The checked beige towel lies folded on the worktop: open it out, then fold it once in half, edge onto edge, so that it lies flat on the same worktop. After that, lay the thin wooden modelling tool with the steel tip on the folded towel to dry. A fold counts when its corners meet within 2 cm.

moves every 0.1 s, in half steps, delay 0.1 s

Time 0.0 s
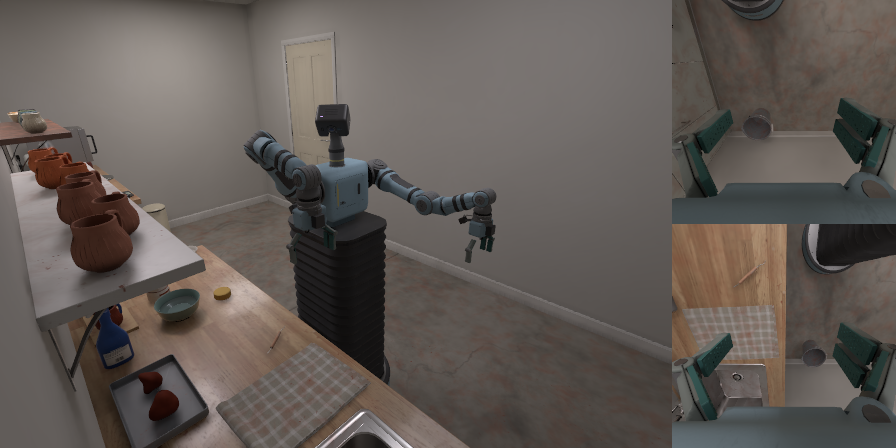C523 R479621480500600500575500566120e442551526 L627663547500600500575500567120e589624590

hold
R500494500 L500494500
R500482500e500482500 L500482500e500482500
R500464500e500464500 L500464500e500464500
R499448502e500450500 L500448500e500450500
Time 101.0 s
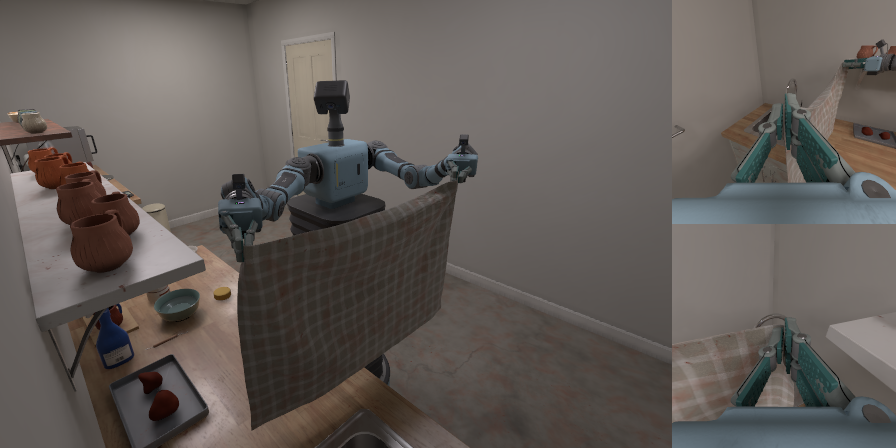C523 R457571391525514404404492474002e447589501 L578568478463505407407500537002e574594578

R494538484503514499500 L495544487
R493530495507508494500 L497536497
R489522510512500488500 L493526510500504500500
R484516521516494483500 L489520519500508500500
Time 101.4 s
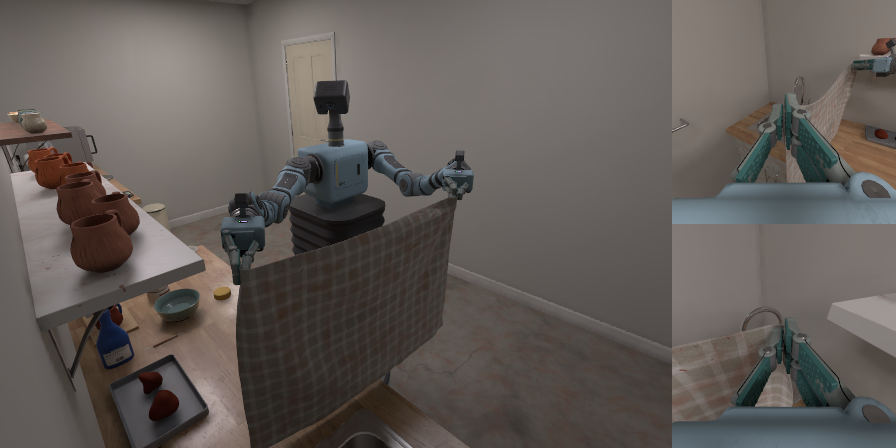C523 R456579387517515403402493482002e450590500 L577578474469504405405500531002e570601577

R479514528519490482500 L486516527500512500500
R475512531519490482500 L483514528500514500500
R475514531519492491500 L483516529500518500500
R477514531520494500500 L483520529500520500500
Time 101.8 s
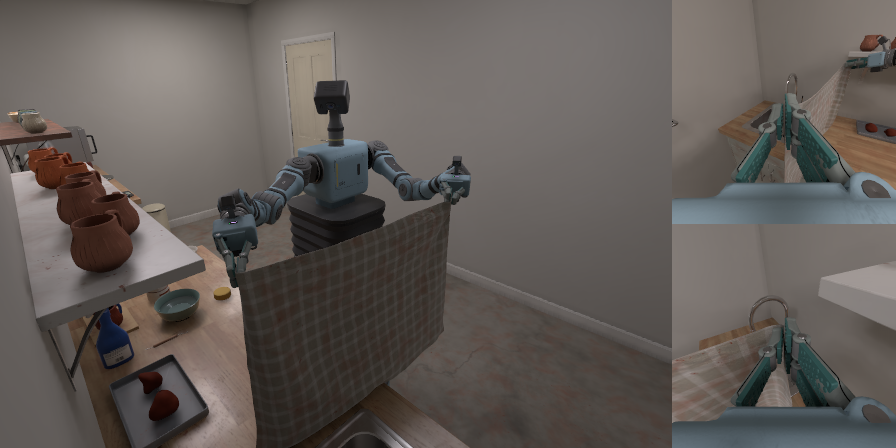C523 R452583392524524406403507477002e444591502 L575582478463504407407500537002e570606579

R478516534521496507500 L482522531500522500500
R477516536522496510500 L478522534500522500500
R475518537522494514500 L477524536500522500500
R472520538521490518500 L475526537500524500500
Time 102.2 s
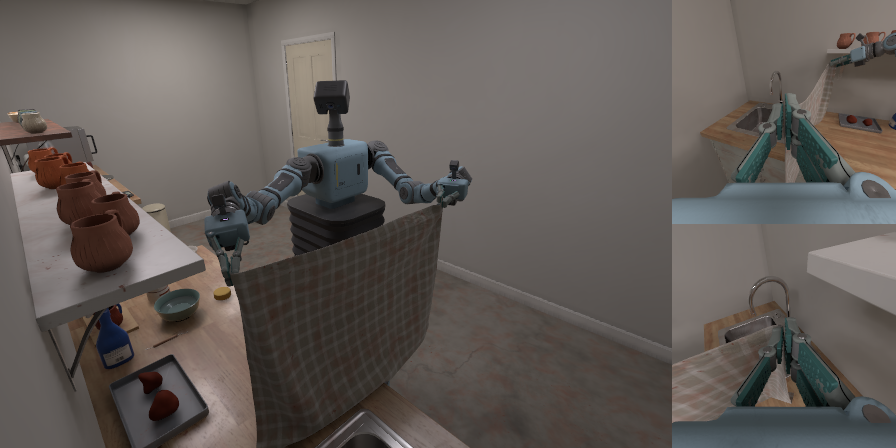C523 R447586398525538411403508476002e439591503 L571586484451504413413500550002e571610581

R472522538518484528500 L474528539500524500500
R471526540519478537500 L473530541502526501500
R471530542518474543500 L472534542502526501500
R470534543517472545500 L471538542500526500500
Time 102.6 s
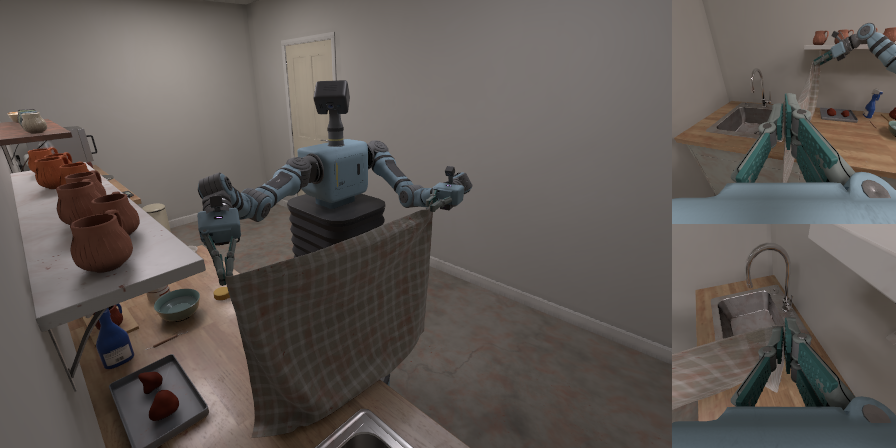C523 R442591406525553419406494466002e436589504 L565592492438504422422500562002e571615583

R469538545518462554500 L468544543500526500500
R468546547517450565500 L467550544499526502500
R467556549515438575500 L464560547499526502500
R467564551513430578500 L461570548498528504500
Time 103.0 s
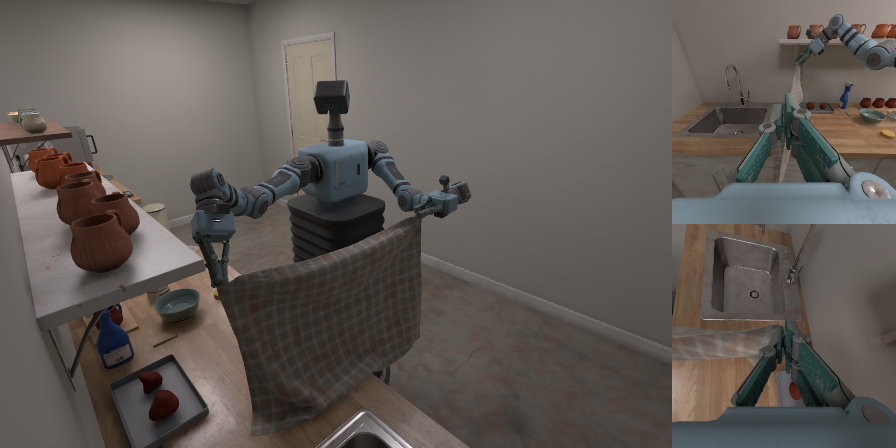C523 R435598414521570432425467442002e434587505 L559601500426503433433500574002e570620586

R466568553515426579500 L461572548498528504500
R464570556517422580500 L461574548498526504500
R465568554522418573500 L462570547497524503500
R462566555530410566500 L461570548495524507500
